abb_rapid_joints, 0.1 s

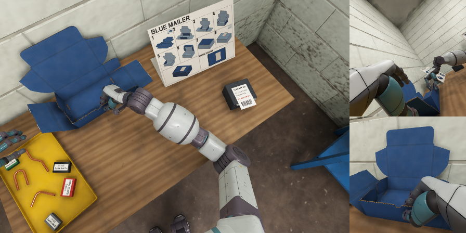R joints 52 27 -33 102 41 -53 41, 766 -16 63, 5 58 -81, 99 10 13, 0, tips 23 48 153, 30 64 155, 6 66 154. L joints 37 48 -7 90 135 -61 -81, 693 325 164, 33 -73 -60, -25 54 -80, 73, tips 22 -11 153, 30 -104 155, 6 -105 155. Torso joints 467. Base. Camera 286 -161 978, 30 -13 -94, -41 -91 0
T_ROB_R: MoveAbsJ [52.0,27.4,-33.4,102.0,41.4,-53.5,40.7], vmax, fine, tool0;
T_ROB_R: g_MoveTo 0.0;
T_ROB_R: Set_thumb [22.7,47.6,152.6];
T_ROB_R: Set_index [30.4,64.0,154.8];
T_ROB_R: Set_middle [6.3,66.0,153.7];
T_ROB_L: MoveAbsJ [37.0,48.5,-6.5,90.4,135.2,-60.9,-80.9], vmax, fine, tool0;
T_ROB_L: g_MoveTo 72.7;
T_ROB_L: Set_thumb [21.6,-11.5,153.4];
T_ROB_L: Set_index [30.0,-103.7,154.8];
T_ROB_L: Set_middle [5.7,-105.4,154.7];
Set_torso [467.4];
Set_base [0.0,0.0,0.0];

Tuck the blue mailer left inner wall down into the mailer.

T_ROB_R: MoveAbsJ [52.8,26.7,-33.6,100.4,40.9,-53.0,40.3], vmax, fine, tool0;
T_ROB_R: Set_thumb [27.8,75.8,140.5];
T_ROB_R: Set_index [28.6,43.3,145.4];
T_ROB_R: Set_middle [6.7,57.3,149.2];
T_ROB_L: MoveAbsJ [41.5,47.3,-9.8,85.2,133.4,-61.1,-81.8], vmax, fine, tool0;
T_ROB_L: g_MoveTo 56.2;
T_ROB_L: Set_thumb [21.6,-21.5,153.4];
T_ROB_L: Set_index [30.0,-98.7,154.8];
T_ROB_L: Set_middle [5.7,-94.4,154.7];
Set_base [-0.1,-0.1,0.0];
